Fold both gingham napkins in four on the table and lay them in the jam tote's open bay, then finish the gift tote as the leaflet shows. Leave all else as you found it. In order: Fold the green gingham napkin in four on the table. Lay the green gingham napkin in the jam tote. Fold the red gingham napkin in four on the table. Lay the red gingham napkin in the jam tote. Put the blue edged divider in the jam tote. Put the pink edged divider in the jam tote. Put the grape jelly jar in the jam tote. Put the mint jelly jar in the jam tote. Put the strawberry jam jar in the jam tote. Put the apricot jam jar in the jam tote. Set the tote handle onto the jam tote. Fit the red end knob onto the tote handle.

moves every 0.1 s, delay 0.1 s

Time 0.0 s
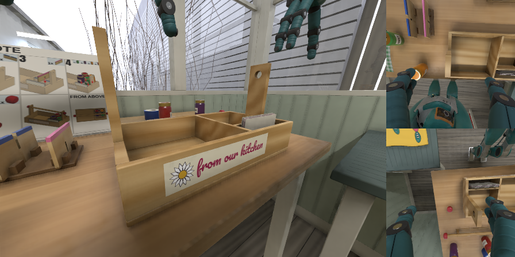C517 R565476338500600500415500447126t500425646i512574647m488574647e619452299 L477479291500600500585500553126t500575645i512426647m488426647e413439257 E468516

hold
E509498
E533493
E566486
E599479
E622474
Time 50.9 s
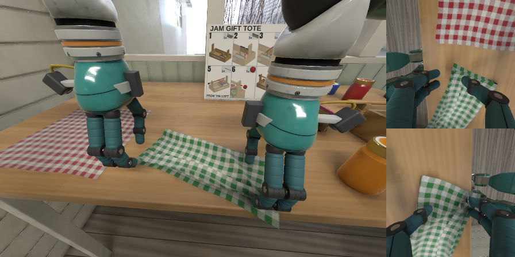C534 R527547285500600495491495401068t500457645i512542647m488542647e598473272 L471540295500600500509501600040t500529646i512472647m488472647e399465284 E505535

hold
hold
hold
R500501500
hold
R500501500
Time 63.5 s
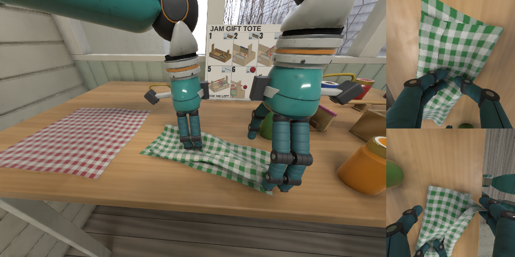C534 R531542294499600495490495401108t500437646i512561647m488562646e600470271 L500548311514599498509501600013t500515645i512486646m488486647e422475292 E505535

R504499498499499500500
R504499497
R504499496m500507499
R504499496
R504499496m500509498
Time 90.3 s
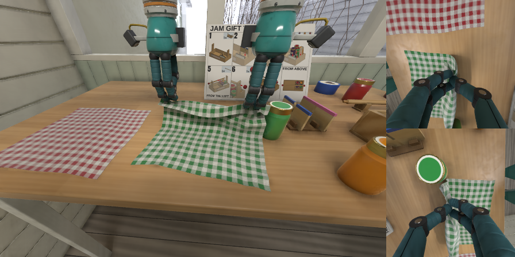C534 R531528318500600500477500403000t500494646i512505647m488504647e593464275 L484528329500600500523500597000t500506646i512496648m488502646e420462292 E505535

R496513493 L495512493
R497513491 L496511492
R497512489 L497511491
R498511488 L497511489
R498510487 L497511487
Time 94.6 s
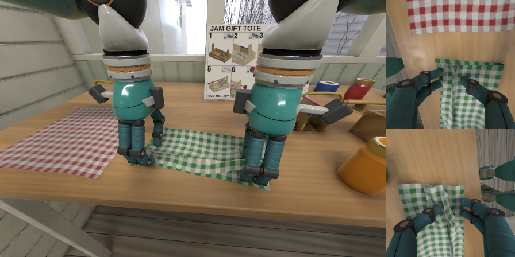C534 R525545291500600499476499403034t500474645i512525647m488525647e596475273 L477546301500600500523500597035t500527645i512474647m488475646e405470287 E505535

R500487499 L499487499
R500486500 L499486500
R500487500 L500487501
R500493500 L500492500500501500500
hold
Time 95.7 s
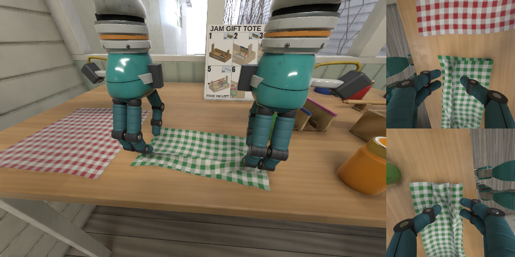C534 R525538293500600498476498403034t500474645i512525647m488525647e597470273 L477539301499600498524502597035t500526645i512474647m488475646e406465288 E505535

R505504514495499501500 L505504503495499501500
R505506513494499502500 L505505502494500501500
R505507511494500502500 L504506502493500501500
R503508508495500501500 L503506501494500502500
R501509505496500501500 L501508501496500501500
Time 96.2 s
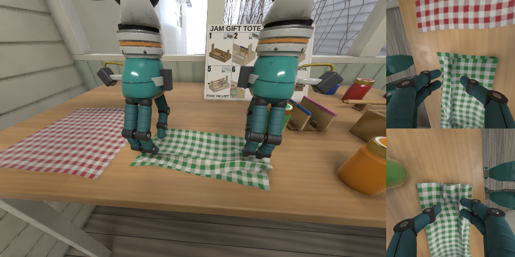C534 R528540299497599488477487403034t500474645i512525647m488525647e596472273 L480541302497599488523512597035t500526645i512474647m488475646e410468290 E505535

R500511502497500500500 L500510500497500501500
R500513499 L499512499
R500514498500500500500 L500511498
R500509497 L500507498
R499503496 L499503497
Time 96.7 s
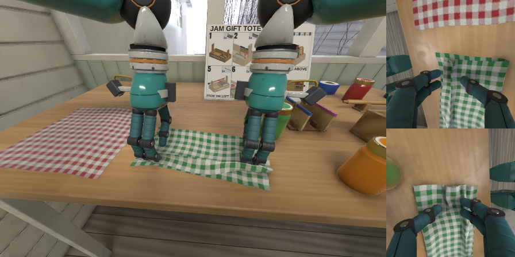C534 R528546300497598483477483404034t500474645i512525647m488525647e594476274 L480546302496598483522518596035t500526645i512474647m488475646e413471290 E505535

R499501493 L499501495
R498501489 L499501493
R497500486 L498500492
R497499485 L497500491
R497499484 L497500490
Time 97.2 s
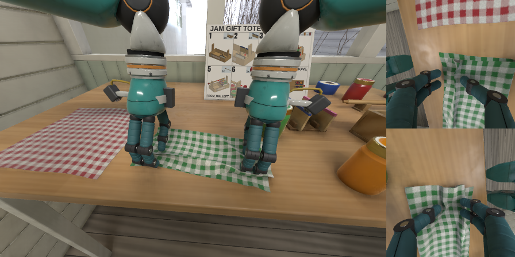C534 R527547295496599483477483404034t500474645i512525647m488525647e595477273 L479547299496599483522517596035t500526645i512474647m488475646e412472290 E505535

R496499483 L497500489
R496500482 L498500489
R496500482 L498500489
R496500483e501498500 L498500489e497496499
R496500485 L498500490
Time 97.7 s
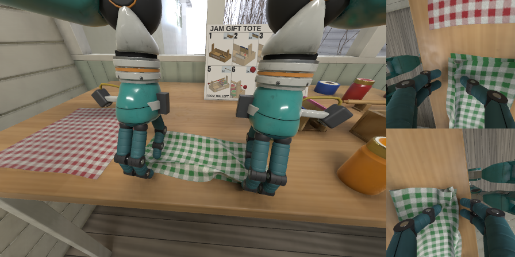C534 R525547286496599484477483404034t500474645i512525647m488525647e597477272 L478547293496599483522517596035t500527645i512474647m488475646e409472289 E505535

R496500487 L498500492
R497501489 L498500493
R497501492 L499499494
R498499495 L499499496
R499496496 L499496497
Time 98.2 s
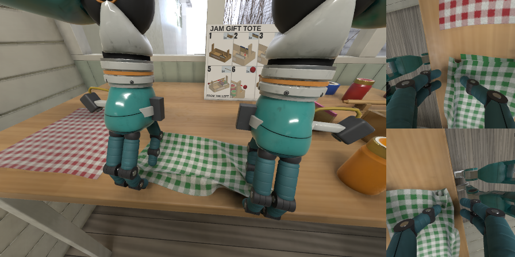C534 R523547279496599484477483404034t500474645i512525647m488525647e597477272 L477547289496599483522517596035t500527645i512474647m488475646e408471288 E505535

R500492497 L499493497
R500488498 L500489498
R501485498 L500486499
R501485498 L500485499
R500487498 L500486499
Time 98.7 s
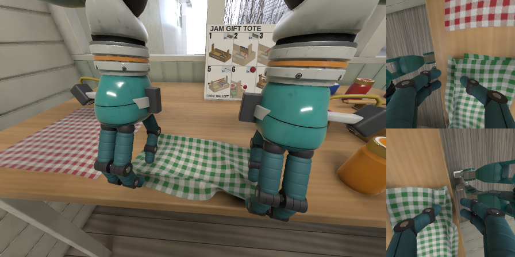C534 R523542278496599484477483404034t500474645i512525647m488525647e598475272 L476542287496599483522517596035t500526645i512474647m488475646e407468288 E505535

R499489500 L500489500
R499492501 L500492500
R499496501 L500495500
L500498500
hold
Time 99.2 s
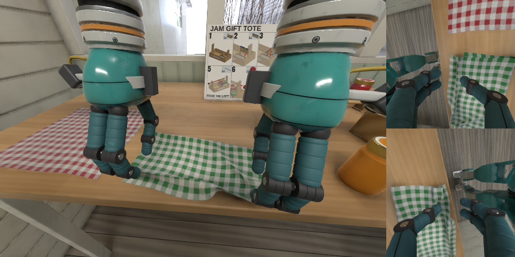C534 R523537277496599483477483404034t500474645i512525647m488525647e598472272 L476537287496599483522517596035t500526645i512474647m488475646e406465288 E505535

hold
R502500502502500500500 L500501502502500499500
R504501505505500499500 L501501504505500499500
R506503509508500498500 L501503506508500498500
R507504511511500497500 L501505508511500497500
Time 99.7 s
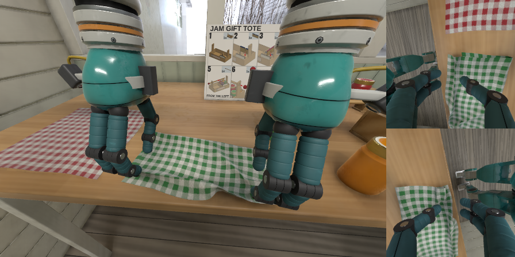C534 R524538279497599488477488403034t500474645i512525647m488525647e598472272 L477537288497599488523512597035t500526645i512474647m488475646e406465288 E505535

R506506510513500497500 L500507507513500497500
R505508508513500498500 L500507505513500497500
R504509505511500498500 L500508503511500497500
R502509502509500498500 L500510501509500497500
R500511500505500498500 L500512500506500498500
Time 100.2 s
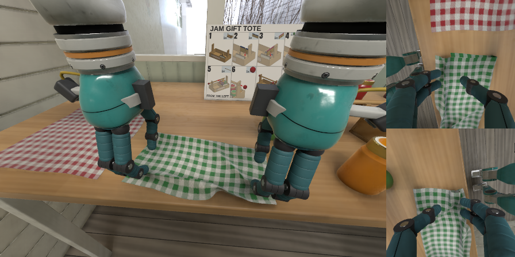C534 R527541284502599510477510403034t500474645i512525647m488525647e599472271 L477541292502599510523490597035t500526645i512474647m488475646e403466286 E505535

R500513500502500499500 L500512500
R500511500 L500510500
R500507500 L500507501
R499503500 L500504500
hold
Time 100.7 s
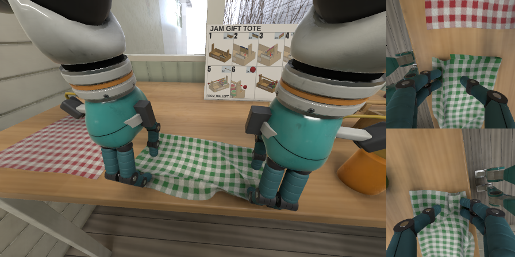C534 R527547284503599513477514404034t500474645i512525647m488525647e598475272 L477547292504599514523486596035t500526645i512474647m488475646e402470286 E505535

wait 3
R500501500
hold
R500501500 L500501501
R500501500
L500501500
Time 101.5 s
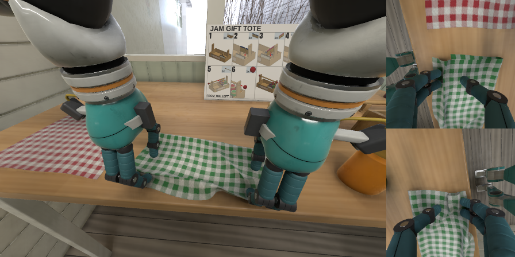C534 R527547284503599513477514404034t500474645i512525647m488525647e598476272 L477547292504599514523486596035t500526645i512474647m488475646e402470286 E505535

R500501500
L500501500
L500501500
R500501500 L500501500
L500501500
R500501500 L500501500
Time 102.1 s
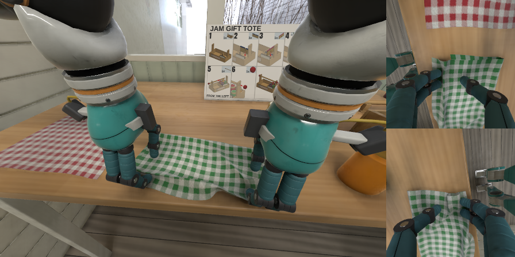C534 R527548284503599513477514404034t500474645i512525647m488525647e598476272 L477547292504599514523486596035t500526645i512474647m488475646e402471286 E505535

hold
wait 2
R501500502 L500500502
R501501504 L501501505
R501501506 L502501507
R501501506 L502501508
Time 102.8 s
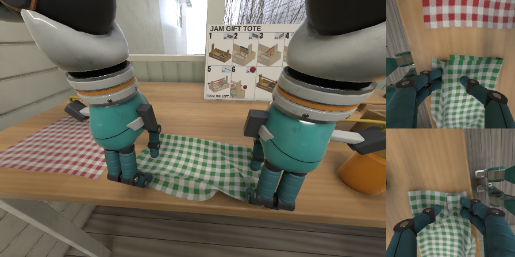C534 R527548285503599513477514404034t500474645i512525647m488525647e598476271 L477548293504599514523486596035t500526645i512474647m488475646e403471286 E505535

R502501506 L502501508
R502500506 L502500508
R502500506i500501500 L502500508
R502500506 L502500508
R501500506 L502500508
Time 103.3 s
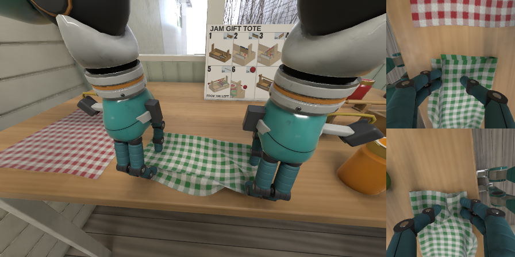C534 R528548288503599513477513404034t500474645i512525647m488525647e599476271 L478548297504599513523486596035t500526645i512474647m488475646e404471287 E505535

R501500506 L502500508
R501500506 L501500508
R502500506 L502500508
R501500504 L502500506
Ri500499500
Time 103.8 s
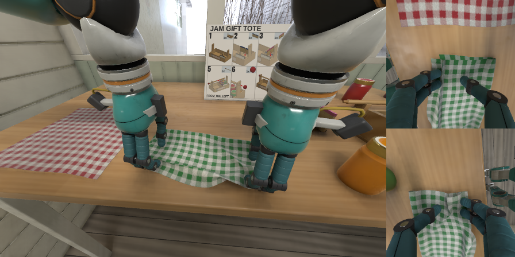C534 R528548291503599513477514404035t500474645i512526647m488525647e599475271 L479548301504599514523486596035t500526645i512474647m488475646e405471287 E505535

hold
R500500500
hold
R500500500498500501500
R500501501495500501500
R501502502493500502500
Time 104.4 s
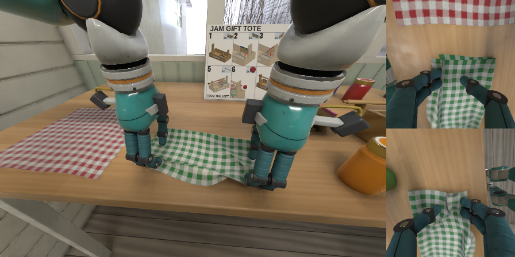C534 R528548291502599511477511403034t500474645i512525647m488525647e599475271 L479548302504599514523486596035t500526645i512474647m488475646e405471287 E505535

R501502502493500502500
R501501501495500502500
hold
R500500500499500500500
hold
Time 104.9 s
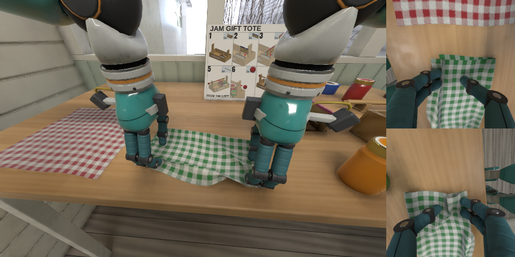C534 R529548292500600502477502403034t500474645i512525647m488525647e599476271 L479548302504599514523486596035t500526645i512474647m488475646e405471287 E505535

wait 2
R500501500
R500502500
R500504500
R500505500
Ri500501500
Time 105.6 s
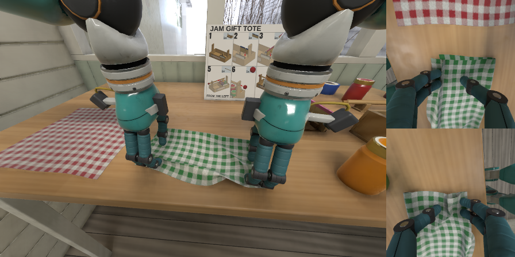C534 R528549292500600502477502403034t500474645i512525646m488525646e599476271 L479548302504599514523486596035t500526645i512474647m488475646e405471287 E505535

R500504501
hold
Ri500501501m500502501
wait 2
R501503503t500495500i500507501m500507501
R502504506m500508501
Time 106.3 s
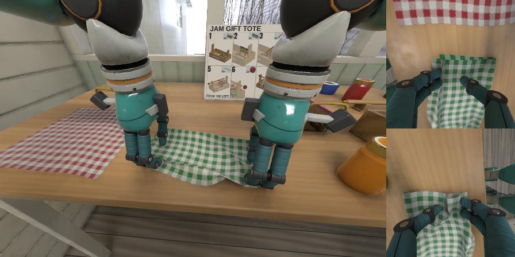C534 R528549292500600501477501403034t500474645i512525646m488525646e599476271 L479548302504599514523486596035t500526645i512474647m488475646e405471287 E505535

R502504507t500492500i500512501m500513501
R501504507t500496500m500509501
R501504507t500491500i500514501m500514500
R501504506t500495500i500510501m500510500
R501505506t500490500i500514500m500515500
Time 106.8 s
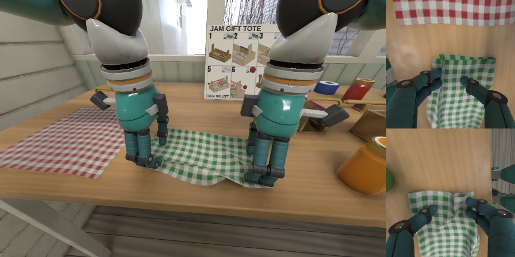C534 R529549295500600501477501403056t500465645i512538646m488538646e599476271 L479548302504599514523486596035t500526645i512474647m488475646e405471287 E505535

R501505505t500495500i500510500m500510500
R501504505t500491500i500515499m500514499
R501504505t500494500i500511500
R501501503t500493500i500511499m500511499 L500497500
R501497501i500507500m500506500 L500494499
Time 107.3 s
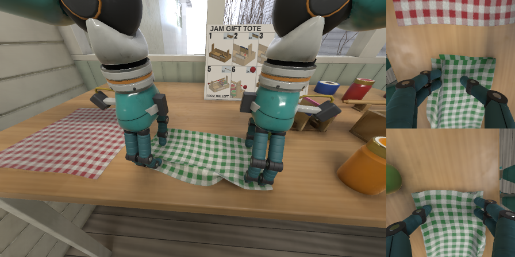C534 R530549298500600501477501403083t500453646i512554646m488554646e598476271 L479548302504599514523486596035t500526645i512474647m488475646e405471287 E505535

R501492500i500503500m500498501 L500489498
R500487500t500502500i500499501m500497501 L500485498
R500484499t500506500i500493501m500494501 L499484498
R500485500t500509500i500490501m500492501 L499487498
R500491500t500497500i500496500m500496500 L499492499
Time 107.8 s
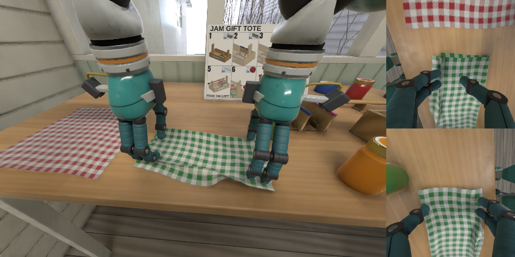C534 R530544298500600502477502403087t500452645i512558646m488556646e599473271 L479542301504599514523486596035t500526645i512474647m488475646e404468287 E505535

Rt500492500m500499500 L500498499
Rt500496500i500498500m500497500
Rt500498500m500498500
R500500500500499500500t500502500i500496500m500497500 L500500500
R499499500500497500500t500501500i500499500m500499500 L499498500499500500500
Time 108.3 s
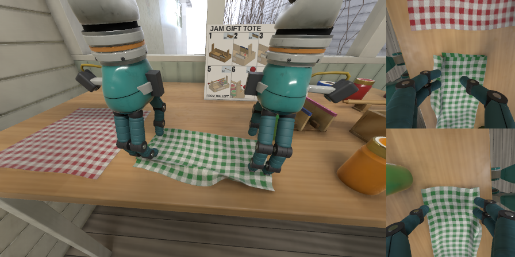C534 R530541298500600502477502403084t500450646i512551647m488550647e599472271 L479540301504599514523486596035t500526645i512474647m488475646e404466287 E505535

R499498500500495500500t500505500i500497500m500497500 L498496501
R500498500500492500500t500499500i500499500m500499500 L497495501499499501500
R501497500500489500500t500502500i500496500m500497500 L495493501498498501500
R501497500499487500500m500497500 L493492501498497500500
R501497500499485500500t500503500i500495500m500495500 L491491502498497500500
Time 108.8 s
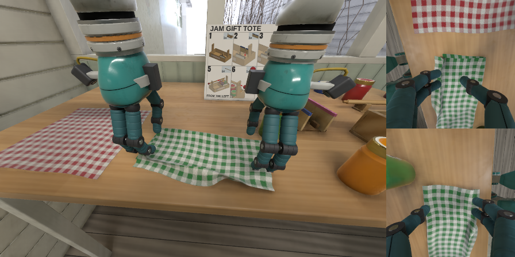C534 R530540298500600502489502401079t500452646i512548647m488548647e599471271 L478537301503599512521488597035t500526645i512474647m488475646e403465287 E505535

R500497500500484500500t500503500i500495500m500495500 L491491502497498501500
R500497500500485500500t500503500i500495500m500495500 L491490503497498501500
R501497500500485500500i500495500m500495500 L489491503498498500500
R501497500500484500500t500504500i500495500m500495500 L487492503498498500500
R500498500500484499500t500505500i500495500m500495500 L487492503497498501500
